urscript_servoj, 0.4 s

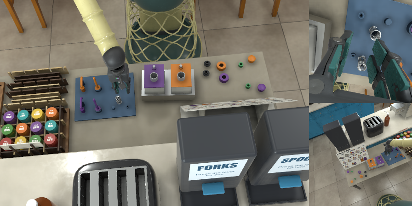R joints 145 17 20 102 -32 -52 31, 745 -192 920, 0 0 -100, -5 -100 0, 36. Torso joints 480. Camera 1534 -13 2289, -46 -3 -89, 5 100 -5
servoj([2.5356, 0.3016, 0.3424, 1.7822, -0.5581, -0.9119, 0.5437])
rq_move(173)
set_torso([0.480])

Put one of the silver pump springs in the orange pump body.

servoj([2.5042, 0.3361, 0.3166, 1.7698, -0.5968, -0.8859, 0.5221])
